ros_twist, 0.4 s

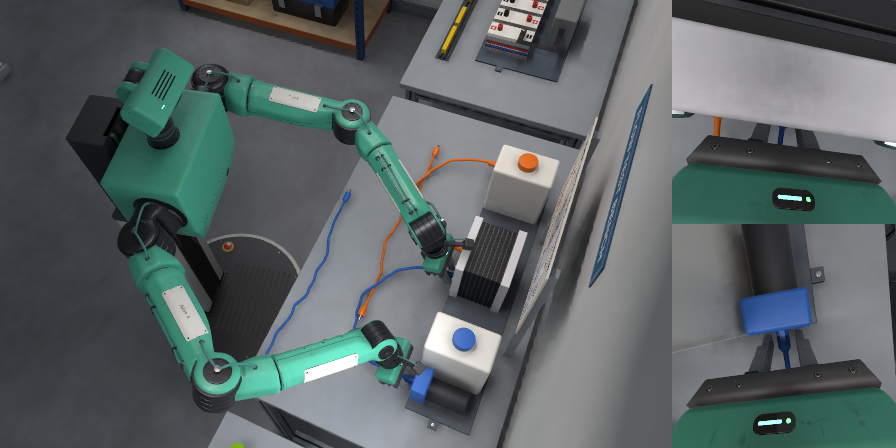R 734 -365 57, 38 -8 -92, -20 -98 1, 32. L 799 -56 57, 37 -7 -93, -20 -98 0, 32. Base. Camera 748 -791 1564, -17 48 -86, 97 22 -7

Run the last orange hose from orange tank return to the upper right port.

right_twist: {linear: {x: -0.020, y: 0.011, z: 0.032}, angular: {x: 0.01, y: -0.01, z: -0.01}}
right_gripper: {position: 0.032}
left_twist: {linear: {x: -0.016, y: 0.015, z: 0.036}, angular: {x: -0.01, y: -0.02, z: 0.00}}
left_gripper: {position: 0.032}
cmd_vel: {linear: {x: 0.000, y: 0.000}, angular: {z: 0.000}}
